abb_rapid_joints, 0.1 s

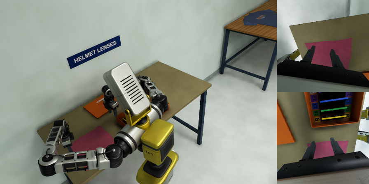R joints 82 39 -75 109 -93 102 -15, 413 -143 155, 0 -1 -100, -99 12 0, 50. L joints 105 49 -106 101 -82 84 -74, 452 230 144, 0 1 -100, 83 -56 0, 50. Torso joints 433. Base. Camera -509 626 1215, 52 -61 -61, -81 -58 -11
T_ROB_R: MoveAbsJ [81.6,39.5,-74.5,109.1,-93.2,102.0,-14.8], vmax, fine, tool0;
T_ROB_R: g_MoveTo 49.7;
T_ROB_L: MoveAbsJ [104.6,49.3,-106.2,101.2,-81.8,83.5,-74.2], vmax, fine, tool0;
T_ROB_L: g_MoveTo 50.1;
Set_torso [432.9];
Set_base [0.0,0.0,0.0];

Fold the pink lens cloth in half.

T_ROB_R: MoveAbsJ [81.3,30.8,-76.5,105.8,-95.1,100.6,-5.1], vmax, fine, tool0;
T_ROB_L: MoveAbsJ [103.6,43.9,-108.2,97.5,-81.4,80.5,-62.4], vmax, fine, tool0;
Set_base [-0.1,0.0,0.0];
